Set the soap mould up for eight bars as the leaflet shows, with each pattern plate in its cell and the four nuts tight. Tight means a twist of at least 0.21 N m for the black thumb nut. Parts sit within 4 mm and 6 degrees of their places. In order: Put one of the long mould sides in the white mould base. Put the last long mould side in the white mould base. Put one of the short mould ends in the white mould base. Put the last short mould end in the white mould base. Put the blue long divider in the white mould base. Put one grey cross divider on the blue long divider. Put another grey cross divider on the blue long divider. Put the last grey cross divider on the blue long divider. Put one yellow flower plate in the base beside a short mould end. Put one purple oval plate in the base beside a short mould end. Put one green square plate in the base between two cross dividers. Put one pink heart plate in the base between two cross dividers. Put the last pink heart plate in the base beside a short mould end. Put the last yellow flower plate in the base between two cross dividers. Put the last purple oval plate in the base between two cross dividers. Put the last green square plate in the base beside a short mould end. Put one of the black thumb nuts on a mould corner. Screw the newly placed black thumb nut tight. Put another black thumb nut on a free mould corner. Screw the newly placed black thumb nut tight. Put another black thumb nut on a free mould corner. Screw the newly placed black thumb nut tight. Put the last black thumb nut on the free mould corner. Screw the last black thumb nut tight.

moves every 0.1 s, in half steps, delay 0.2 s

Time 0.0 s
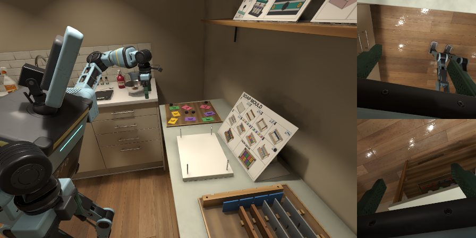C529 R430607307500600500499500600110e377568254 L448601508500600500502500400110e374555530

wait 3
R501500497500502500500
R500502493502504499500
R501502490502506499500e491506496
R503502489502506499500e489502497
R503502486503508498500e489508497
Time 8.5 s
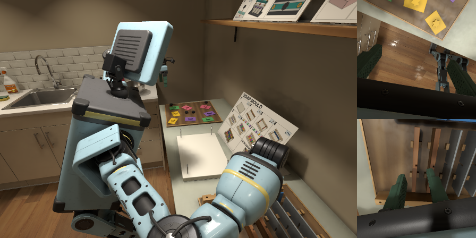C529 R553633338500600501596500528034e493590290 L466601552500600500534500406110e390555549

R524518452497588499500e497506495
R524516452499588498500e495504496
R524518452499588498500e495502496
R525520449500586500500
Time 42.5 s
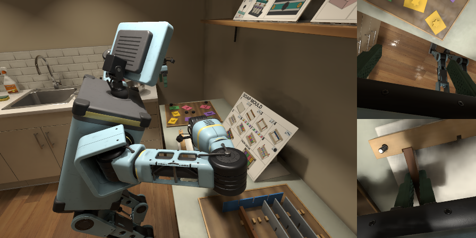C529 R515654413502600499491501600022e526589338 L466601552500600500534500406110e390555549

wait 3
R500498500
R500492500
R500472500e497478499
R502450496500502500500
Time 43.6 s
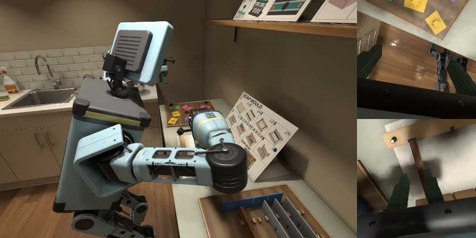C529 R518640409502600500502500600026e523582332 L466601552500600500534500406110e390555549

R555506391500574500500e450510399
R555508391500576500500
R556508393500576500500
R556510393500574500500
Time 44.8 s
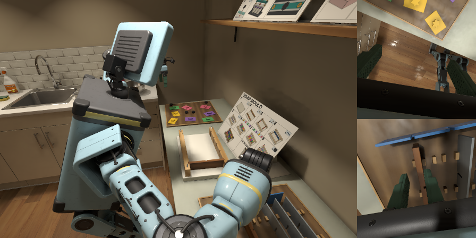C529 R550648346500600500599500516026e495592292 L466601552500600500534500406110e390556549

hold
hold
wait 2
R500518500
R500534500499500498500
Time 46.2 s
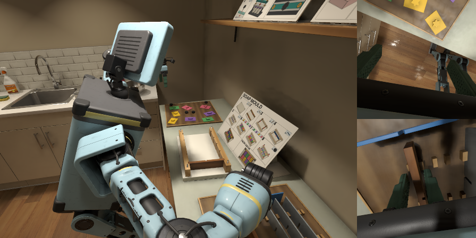C529 R551659345500600500599500515026e495595292 L466601552500600500534500406110e390555549

hold
hold
hold
hold
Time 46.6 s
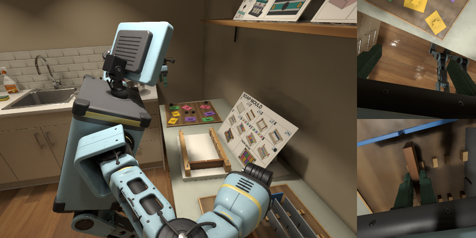C529 R551659345500600500599500515011e495595292 L466601552500600500534500406110e390555549

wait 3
R500498500
R500486500
R500468500
R500442500
R499418503
R499400517498506501500
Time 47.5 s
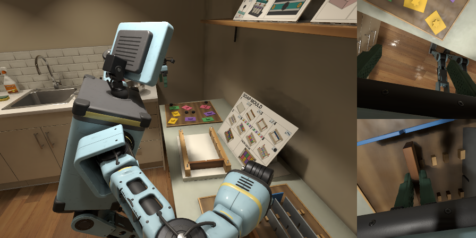C529 R550654345500600500599500515011e494594291 L466601552500600500534500406110e390556549

R494400539498514501500e522466520 Le500500500
R488436576500526500500e537464533
R482476608500538500500
R478496624501544502500
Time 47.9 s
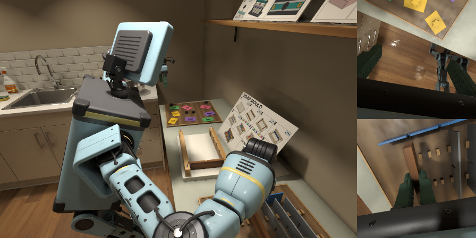C529 R549633351501600500600499507011e499587295 L466601552500600500534500406110e390555549

R478500624501544502500
R478502624500544500500e558474579
R478500624500544500500e554472584
R477500622502546499500e550476592
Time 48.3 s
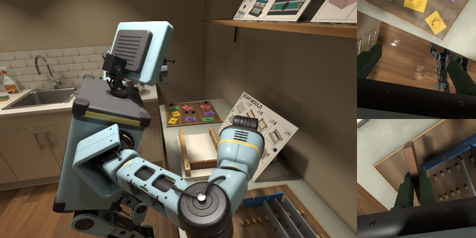C529 R545632378500600500597500475011e512582311 L466601552500600500534500406110e390555549

R478502624502546499500e545478599
R477502622500544500500e538478603
R478500624501544502500
R478500624500544500500
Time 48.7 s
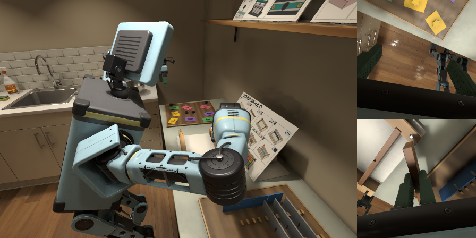C529 R539633405500600499583500444011e522577333 L466601552500600500534500406110e390555549

R478500624500544500500
R478500624502544499500
R479502621502544499500e496492620
R480500623502546499500e486490622
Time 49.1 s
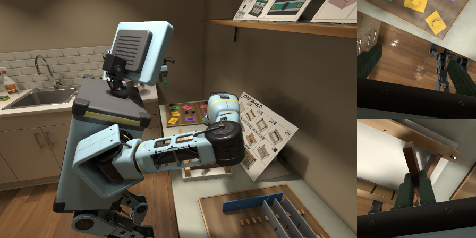C529 R534633436499600499556500417011e526575359 L466601552500600500534500406110e390555549

R480500623502546499500
R479500619500542500500
R481502610499538498500
R487514581501530497500
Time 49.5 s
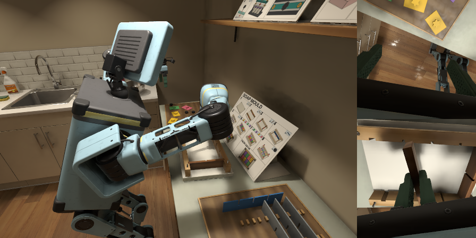C529 R529633460499600500529500404011e521575386 L466601552500600500534500406110e390555549

R493526549502520499500
R499532522
R501534506
R502522499
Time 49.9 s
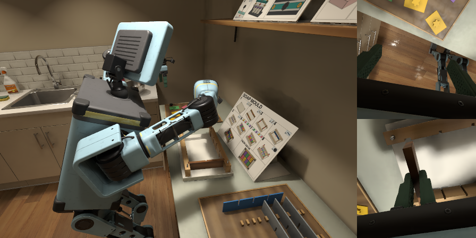C529 R526637476499600500510500400011e516579399 L466601552500600500534500406110e390555549

hold
hold
hold
R500500500
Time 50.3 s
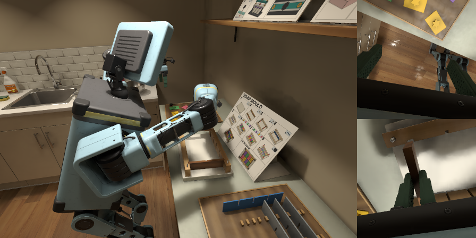C529 R526641476499600500510500401011e516580399 L466601552500600500534500406110e390555549

R500504500
R500506500
R500508500
R500508500
R500508500
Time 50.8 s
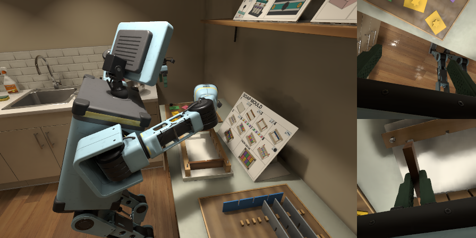C529 R526642476499600500510500401011e517581399 L466601552500600500534500406110e390555549

R500510500
R500510500
R500510500
R500512500
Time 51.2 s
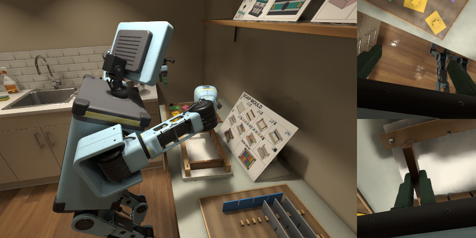C529 R526644476499600500510500401011e517582399 L466601552500600500534500406110e390555549

R500512500
R500510500
R500510500
R500512500
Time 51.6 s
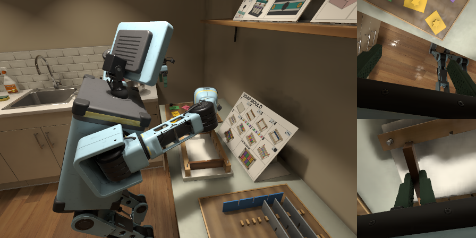C529 R526647476499600500510500400011e517583400 L466601552500600500534500406110e390555549

R500512500
R500510500
R500510500
R500510500
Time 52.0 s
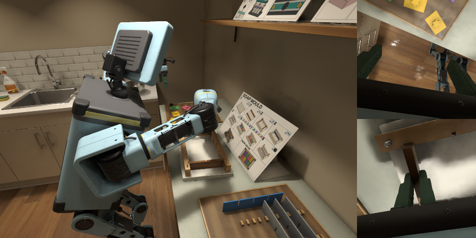C529 R526649476500600500510500400011e517585400 L466601552500600500534500406110e390555549

R500510500
R500510500
R498510501
R498512501
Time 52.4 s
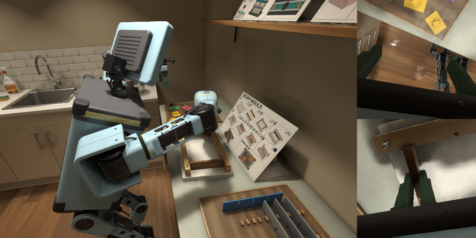C529 R526652476499600500510500400011e517586400 L466601552500600500534500406110e390555549

R500512500
R500510500
R500508500
hold
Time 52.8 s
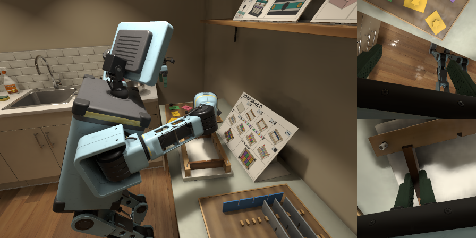C529 R526654476499600500510500400011e517587400 L466601552500600500534500406110e390555549

hold
R500502500500500500514
R500502500500500500511
hold
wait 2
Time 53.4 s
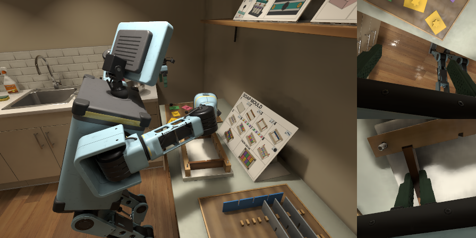C529 R526654476500600500510500400011e517587400 L466601552500600500534500406110e390555549

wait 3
R500498500
hold
R500492500
R500472500
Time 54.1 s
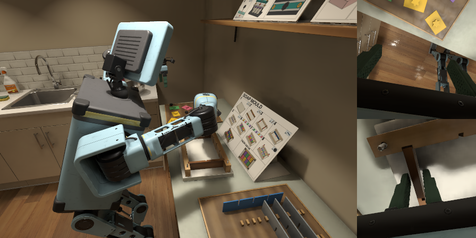C529 R526654476500600500510500400022e517587400 L466601552500600500534500406110e390555549

R502448496
R506430480
R513426457
R525454423
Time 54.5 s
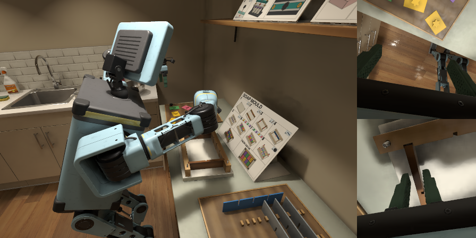C529 R526647475500600500510500400022e518582398 L466601552500600500534500406110e390555549

R535488396e533476402
R539504384498498501500
R538506383
R536506384501498502500
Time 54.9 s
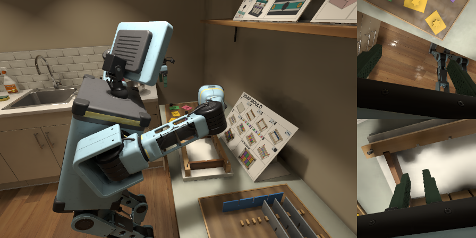C529 R533639457500600500510500401022e524576377 L466601552500600500534500406110e390556549

R536506384
R537506385498498501500
R537506385
R539504384498498501500e486506401
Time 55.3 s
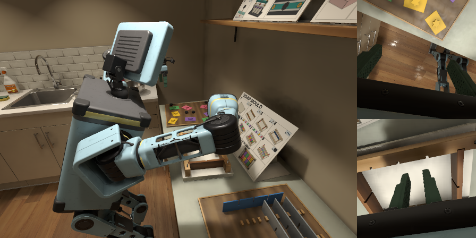C529 R542640428500600500512501401022e526577353 L466601552500600500534500406110e390556549

R537504385e478504403
R537504385500498500500e475508410
R537506385e471512415
R537504385499498498500
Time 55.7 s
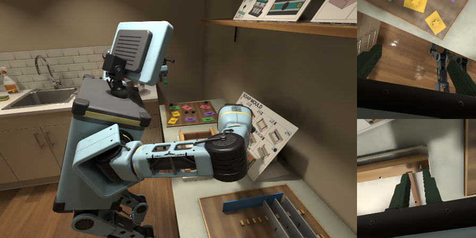C529 R550641406499600500513500401022e522579331 L466601552500600500534500406110e390556549

R537510385
R538512390500498500500
R535518396
R525518419
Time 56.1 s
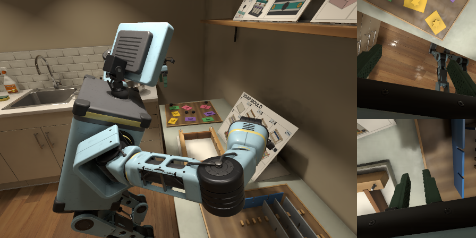C529 R558642381500600501515501401022e515583314 L466601552500600500534500406110e390556549

R517514447e485506476
R510508475e492500491
R505502492e501498497
hold
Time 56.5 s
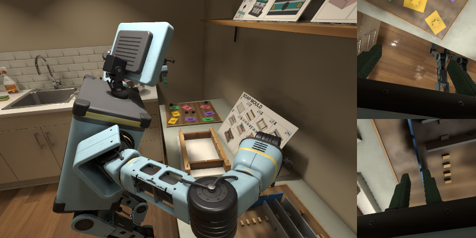C529 R563646365500600501515501401022e511585308 L466601552500600500534500406110e390555549

hold
hold
hold
R500516500
R500530500
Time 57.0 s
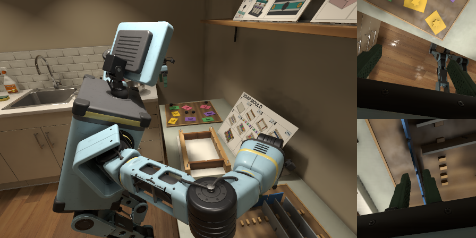C529 R564646365500600500515500401022e511585308 L466601552500600500534500406110e390555549

R500536500
R500532500
R500528500
R498524501
